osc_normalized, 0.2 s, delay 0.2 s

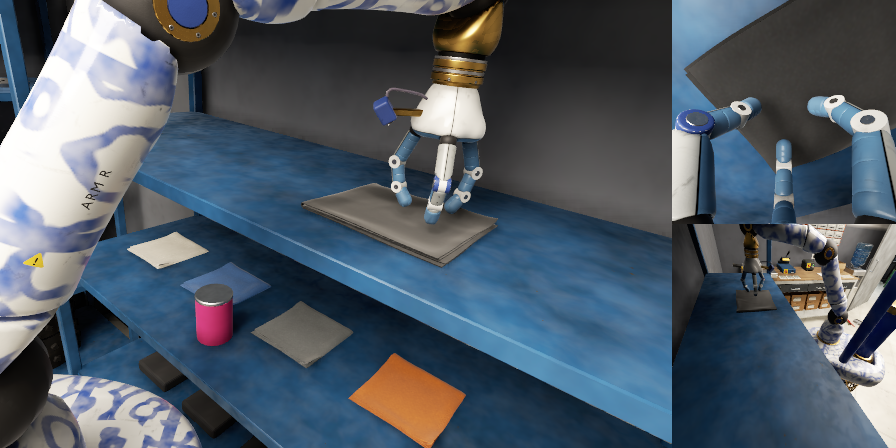R 499 201 1255, -1 0 -100, 27 96 0, 52, tips 0 -34 147, 30 17 147, -29 17 147. Camera 295 -276 1424, 15 91 -39, 99 -13 10

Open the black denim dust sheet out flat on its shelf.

[0.022, -0.016, -0.002, 0.000, 0.000, 0.000, 0.63, 0.000, -0.013, 0.010, 0.007, 0.007, 0.009, -0.010, 0.004, 0.010]
